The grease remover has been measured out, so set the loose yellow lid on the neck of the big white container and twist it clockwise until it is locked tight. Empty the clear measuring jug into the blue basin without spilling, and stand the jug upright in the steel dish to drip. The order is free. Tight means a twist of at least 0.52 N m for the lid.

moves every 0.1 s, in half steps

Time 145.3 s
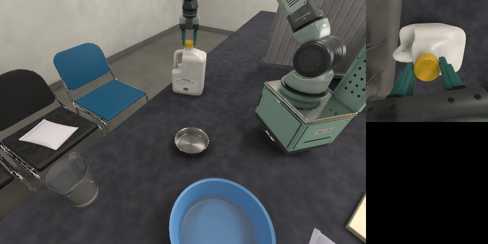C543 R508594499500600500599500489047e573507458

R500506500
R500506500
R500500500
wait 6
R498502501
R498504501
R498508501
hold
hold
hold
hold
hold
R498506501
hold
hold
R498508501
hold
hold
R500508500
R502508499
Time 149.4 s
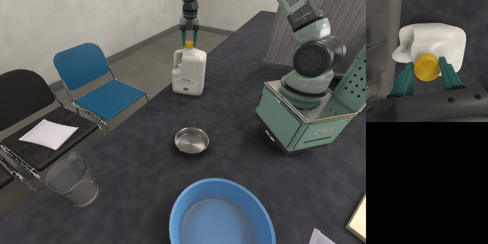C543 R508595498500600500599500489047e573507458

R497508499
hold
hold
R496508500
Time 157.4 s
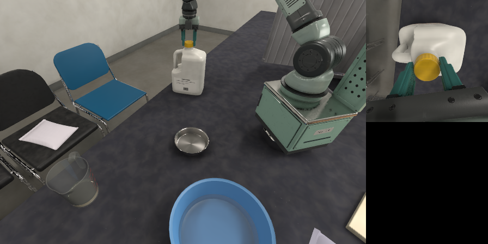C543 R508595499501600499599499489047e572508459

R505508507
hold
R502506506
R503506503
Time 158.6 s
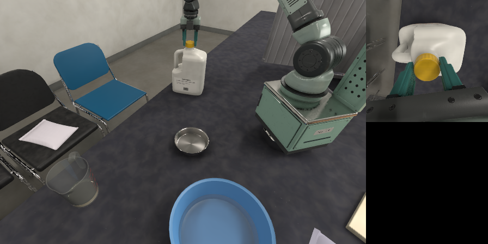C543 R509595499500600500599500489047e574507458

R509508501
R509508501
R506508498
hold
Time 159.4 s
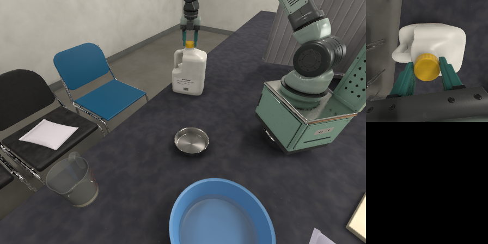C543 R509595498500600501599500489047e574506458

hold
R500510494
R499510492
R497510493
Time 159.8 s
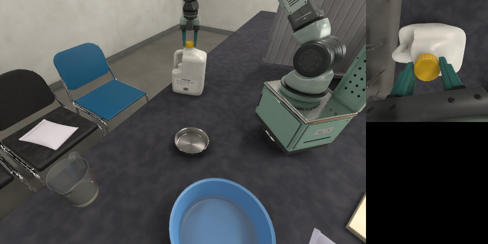C543 R509595498500600501599500489047e573506457

R498510494
R498510494
hold
R498508496
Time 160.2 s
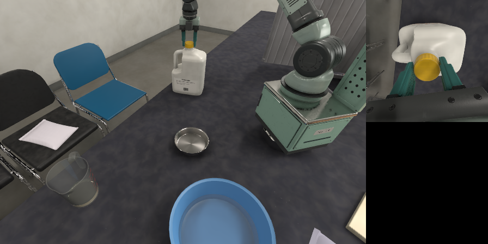C543 R508595498501600502599499489047e573507457

R497508497
R494508496
R494508496
R493508499
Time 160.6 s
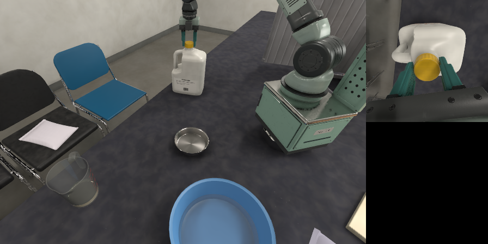C543 R508595498502600501599499489047e572507458

R491508499
R491508499
R494508500
hold
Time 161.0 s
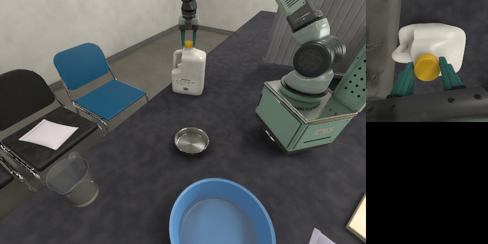C543 R508595498502600500599498489047e572508458

R496506500
hold
R497508503
R499508503
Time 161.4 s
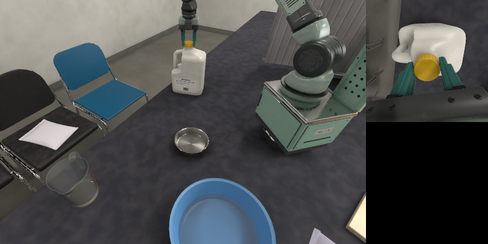C543 R508595499502600500599498489047e572508458

R502508504
R501506502
R500506500
R497506499
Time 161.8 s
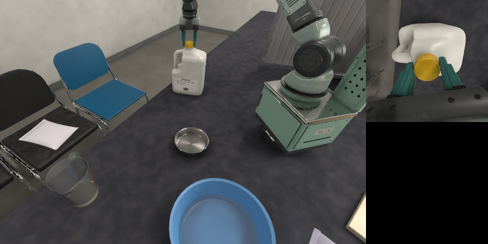C543 R508595499501600500599499489047e573508458

hold
R497508499
R499506498
hold
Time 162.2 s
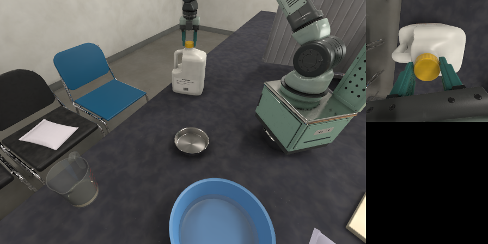C543 R508595499501600500599499489047e573507458

R499508498
hold
R502508499
hold
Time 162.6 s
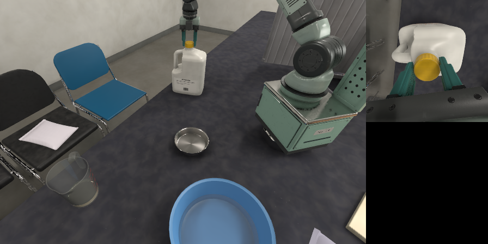C543 R508595499501600500599499489047e573507458

R499508498
hold
R502508499499504503500
hold
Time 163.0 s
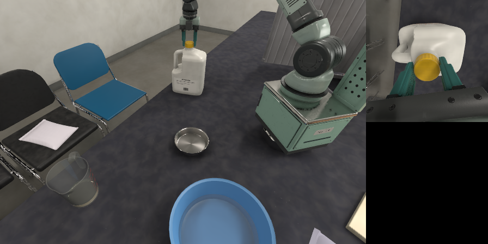C543 R509595499501600500599499488047e573507458

R499508498499500503500
R499508498499494503500
R501508497
R502508499499500503500
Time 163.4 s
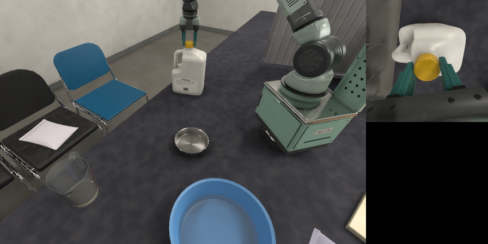C543 R509595499501600500600499490047e573507458

R499508498499506503500
hold
R499508498499504503500
hold
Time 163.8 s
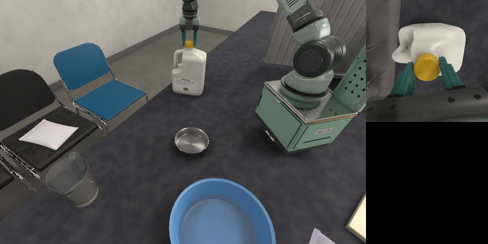C543 R508595499501600500599499487047e573507458

hold
hold
R499506498501508502500
R499506498501522502500
R499504498499536503500
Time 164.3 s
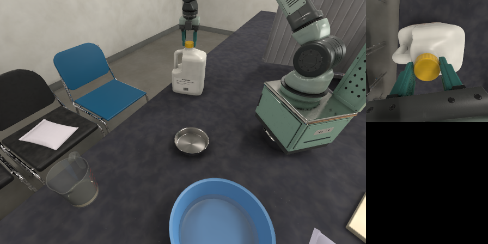C543 R509595499501600500598499481047e572507458

R499504498501546502500
R499504498501558502500
R499504498501566502500
R499504498501572502500
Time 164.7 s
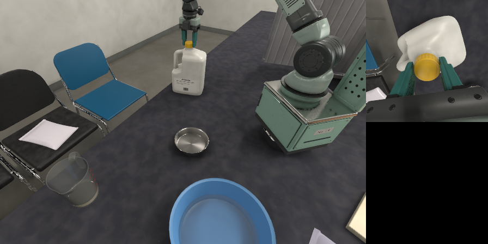C543 R508595498501600500584499446047e570507456

R499504498501572502500
R499506498501570502500
R499506498501570502500
R499504498503568501500
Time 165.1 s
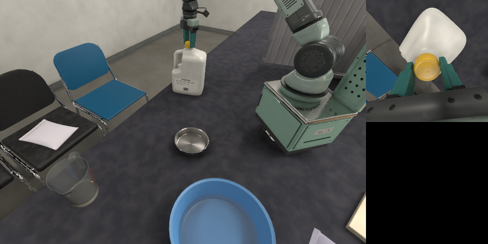C543 R508595498501600499554499416047e568506453

R499504498503570501500
R500504500503570501500
R500506500503572501500
R500504500503570501500
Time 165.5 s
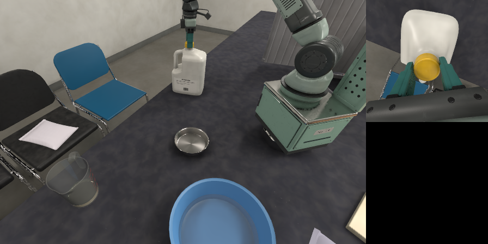C543 R508595498500600499501499400047e566506450

R500504500502570499500
R500504500502570499500
R500504500502572499500
R499506498502570499500
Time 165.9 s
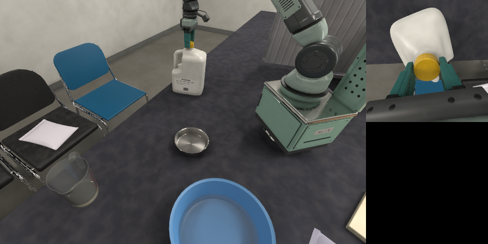C543 R508595498499600499455499411047e564506448

R499504498502570499500
R499504498502570499500
R500504500501572497500
R499506498501570497500
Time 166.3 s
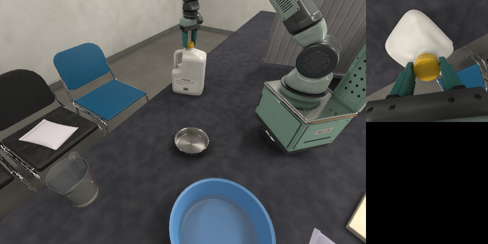C543 R508595498499600499418499443047e562506445

R499504498501570497500
R499504498501570497500
R499506498501568497500
R501506497501570497500
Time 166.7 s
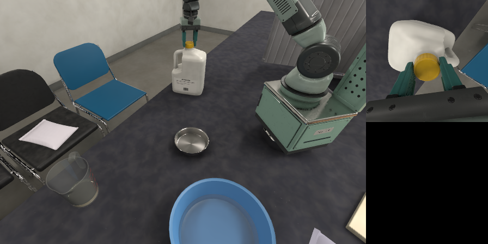C543 R508595499499600500401499488047e559506442

R501504497499570498500
R499504498498570496500
R499506498498568496500
R499506498499560498500
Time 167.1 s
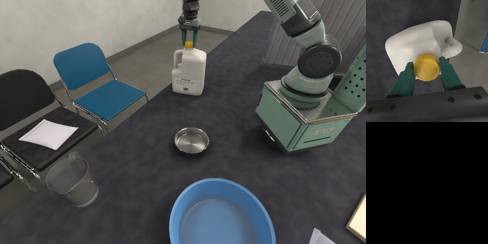C543 R508596499499600501407499536047e556507439

R501506497499552498500
R499504498498548496500
R499504498498540496500
R499504498497522499500
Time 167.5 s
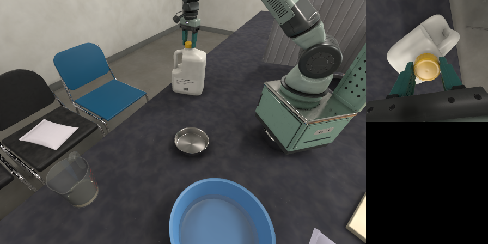C543 R508596499499600501424498565047e555508437

R499504498497508499500
hold
hold
R499504498497502499500
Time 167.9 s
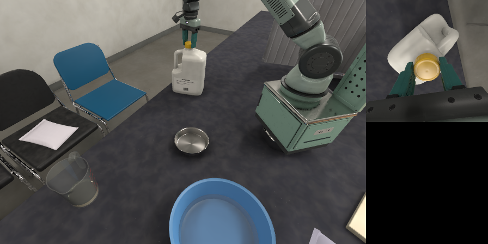C543 R508596499499600501426498567047e554508437

R499504498497512499500
R499506498497520499500
R499506498497524497500
R499504498497524497500
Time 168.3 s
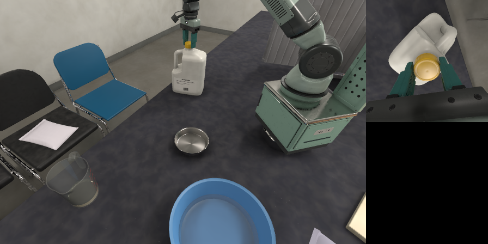C543 R508596499499600501434498575047e554508436

R499504498497526499500
R499506498497526499500
R499506498497524499500
R499506498497524499500
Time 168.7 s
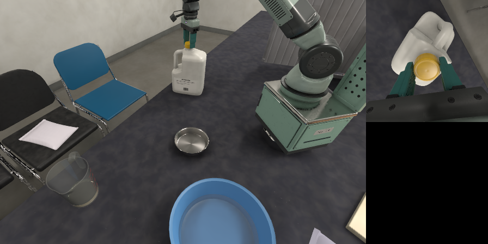C543 R508596499499600501448498585047e553508435

R499504498497526499500
R499504498497526499500
R499504498497526499500
R499504498497524499500
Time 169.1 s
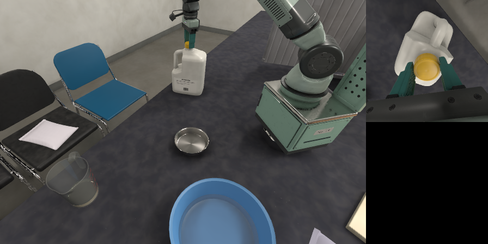C543 R508596499499600502464498593047e552509434

R499506498497524499500
R499506498497524499500
R499504498496526500500
R499504498496528500500
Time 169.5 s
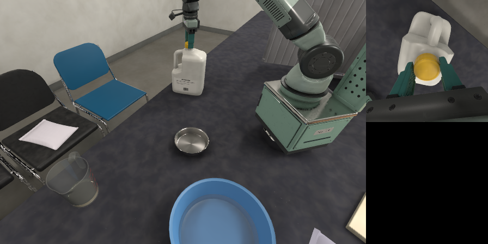C543 R508596499500600502477498597047e551510433

R499504498497528499500
R501506497497526499500
R501506497497522499500
R502504499496516502500
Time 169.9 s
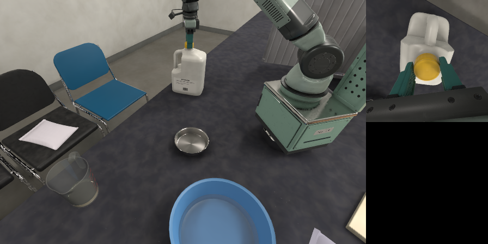C543 R508596498500600502494498600047e550510432

R502504499496514502500
R502504499497514499500
R501506497497512499500
R501506497498512501500
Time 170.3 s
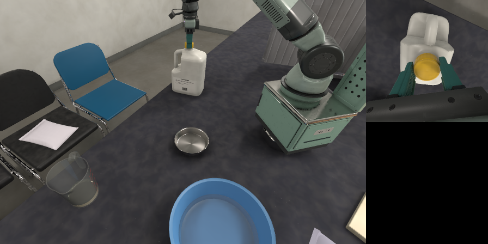C543 R508596499500600501500499600047e549511432

R501506497498512501500
R501506497496512502500
R499506498496512502500
R499504498498514501500
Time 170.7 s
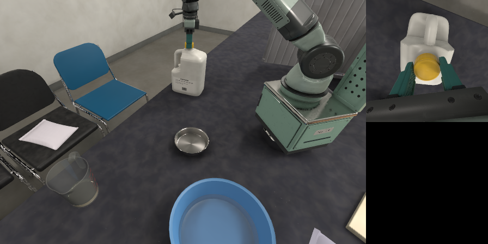C543 R508596498500600501505499600047e549511432

R499504498498514501500
R502504499498512501500
R502504499498512501500
R502504499498512501500
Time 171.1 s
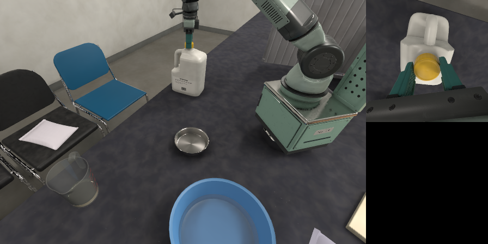C543 R508596498500600501512499599047e549511432

R500504500498512501500
R499506498498512501500
R499504498498512501500
R501504497498514501500
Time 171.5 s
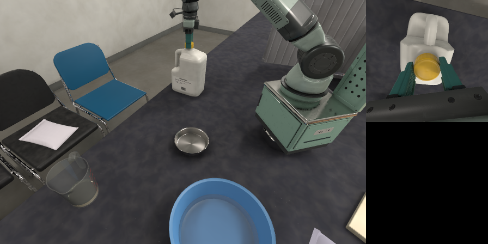C543 R508596498500600501517499598047e548511431

R500504500498520501500
R500504500498526501500
R500504500498528501500
R501504497498528501500
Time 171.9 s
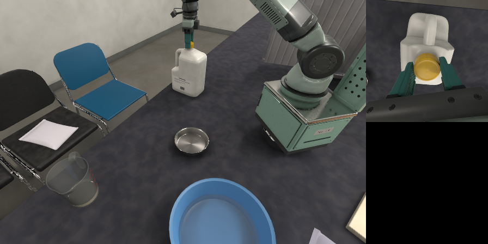C543 R508596499501600501530499595047e548512431

R501504497498530501500
R502504499498528501500
R500504500498522501500
R500502500498516501500
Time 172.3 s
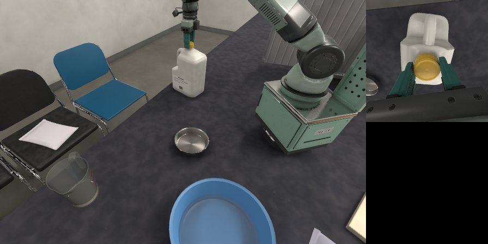C543 R508596498501600501545499589047e547513430

R499502498498512501500
R500504500500512500500
R500504500498510501500
R500504500498514501500
